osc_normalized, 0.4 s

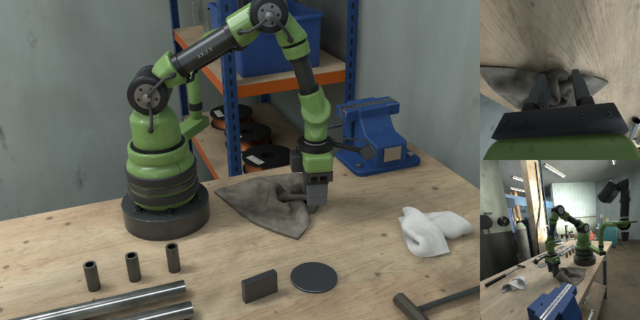R 271 136 44, 0 0 -100, 50 -86 0, 40. Camera 612 -764 602, -44 78 -45, 88 47 -5

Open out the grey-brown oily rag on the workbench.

[0.009, -0.003, -0.067, 0.006, -0.009, 0.001, 0.63]
